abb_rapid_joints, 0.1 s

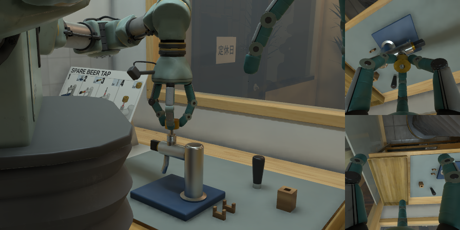R joints 112 34 -84 109 -111 126 124, 421 -137 350, 0 0 -100, 0 100 0, 142, tips 0 -82 147, 71 41 147, -71 41 147. L joints 78 61 -70 131 -132 126 152, 369 281 189, 0 0 -100, -61 80 0, 27, tips 0 21 145, 19 -11 145, -19 -11 145. Torso joints 380. Base. Camera 137 -469 379, 29 93 -21, 96 -30 1
T_ROB_R: MoveAbsJ [111.5,34.3,-83.6,109.4,-111.1,125.9,124.2], vmax, fine, tool0;
T_ROB_R: g_MoveTo 142.1;
T_ROB_R: Set_thumb [0.0,-81.8,146.7];
T_ROB_R: Set_index [70.7,40.7,146.7];
T_ROB_R: Set_middle [-70.8,40.7,146.7];
T_ROB_L: MoveAbsJ [78.2,61.4,-69.8,131.0,-132.4,125.8,151.8], vmax, fine, tool0;
T_ROB_L: g_MoveTo 26.8;
T_ROB_L: Set_thumb [0.0,21.0,145.1];
T_ROB_L: Set_index [18.9,-10.7,144.8];
T_ROB_L: Set_middle [-18.7,-10.6,144.8];
Set_torso [379.9];
Set_base [0.0,0.0,0.0];

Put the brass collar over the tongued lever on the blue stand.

T_ROB_L: MoveAbsJ [77.6,61.3,-69.9,131.1,-132.7,125.4,152.0], vmax, fine, tool0;
T_ROB_L: g_MoveTo 12.1;
T_ROB_L: Set_thumb [0.0,5.9,137.9];
T_ROB_L: Set_index [-0.4,0.5,133.6];
T_ROB_L: Set_middle [-0.2,0.4,134.4];
Set_base [0.0,-0.2,0.0];
